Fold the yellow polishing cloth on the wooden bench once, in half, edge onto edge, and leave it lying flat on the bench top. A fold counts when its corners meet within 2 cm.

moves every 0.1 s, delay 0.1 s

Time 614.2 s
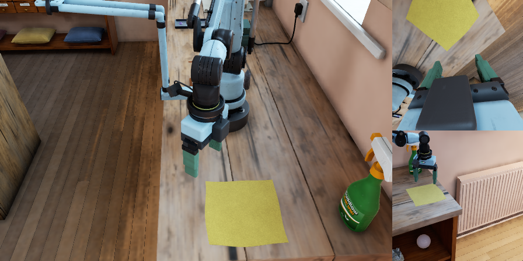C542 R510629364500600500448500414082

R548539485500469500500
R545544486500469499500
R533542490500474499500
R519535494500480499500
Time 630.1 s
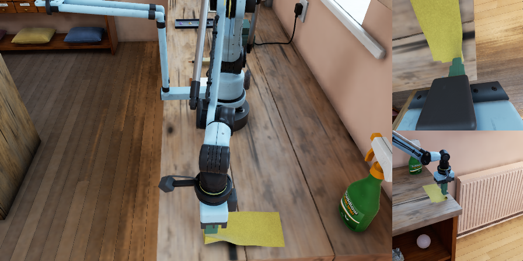C542 R511655338500600499504499400000

hold
R500500500
hold
R500502498
R500506494501500500500
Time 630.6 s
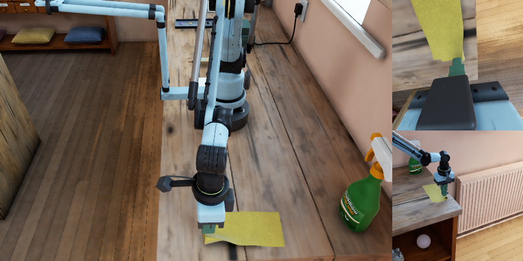C542 R510655339500600499504499400000

R501508491
R501508490
R501508489
R500509489
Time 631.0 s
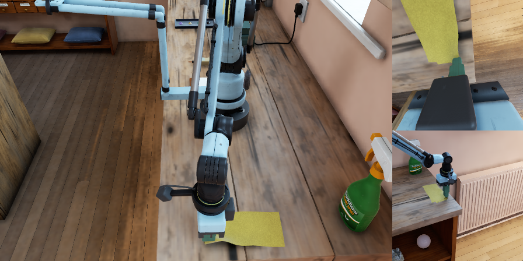C542 R510658335500600500504500400000

R500508490
R500508492
R501508494
R500506496
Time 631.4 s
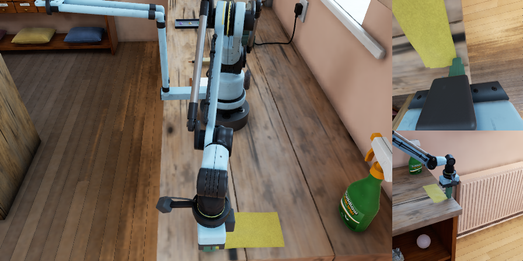C542 R510662331500600500504500400000

R500504498
hold
hold
hold
R500493500
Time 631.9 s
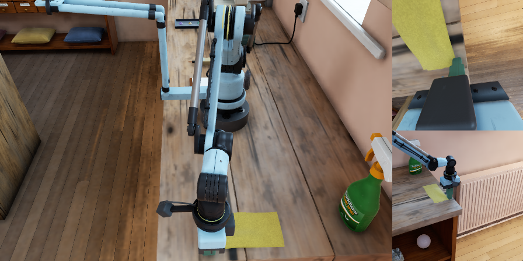C542 R511663330500600500504500400000

R500485501500500500540
R500475502500500500540
R500469503500500500540
R500464507500500500540
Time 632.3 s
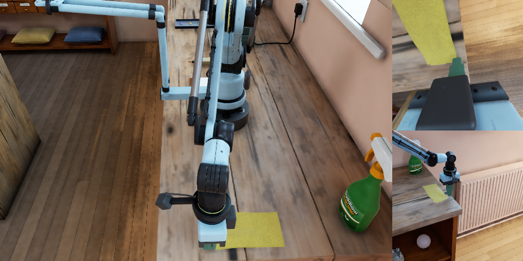C542 R511656331500600500504500400000

R500460511500500500540
R499460515500500500540
R499462517500500500540
R499468517500500500540
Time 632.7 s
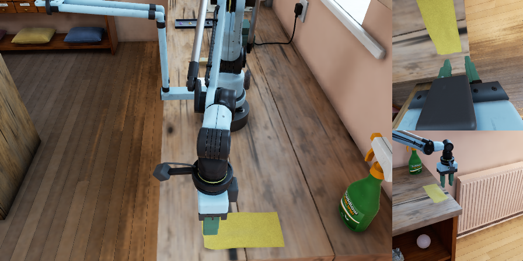C542 R510640336500600500504500400042

R500476514500500500540
R500486508500500500530
hold
hold
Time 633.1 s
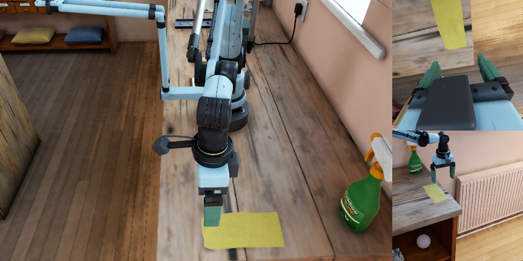C542 R510631340500600500504500400094

hold
hold
hold
hold
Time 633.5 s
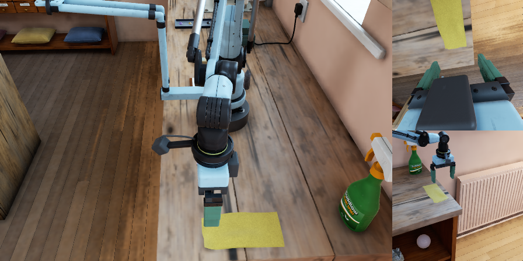C542 R510631340500600500504500400094

hold
hold
hold
hold
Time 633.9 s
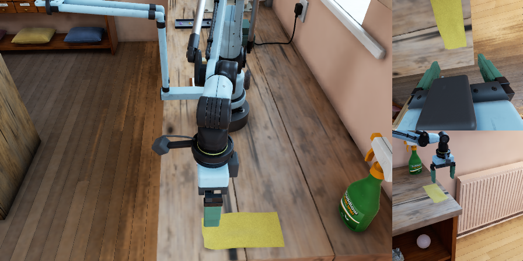C542 R510631340500600500504500400094

done
